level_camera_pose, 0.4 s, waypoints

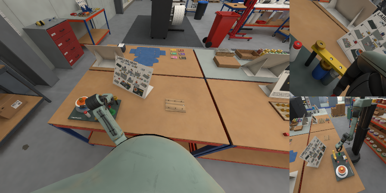R -284 646 411, 1 100 0, -3 0 100, 6, tips 20 38 148, 21 74 150, 9 54 76, -14 52 68. Base. Head 7 52. Camera 769, 0 79 62, 100 0 0
R429661353501600500497500600006t500500500i500500500m500500500r500500500 B500500500 E500500

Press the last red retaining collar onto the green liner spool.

R429662353500600500496500600000t501512497i502489497
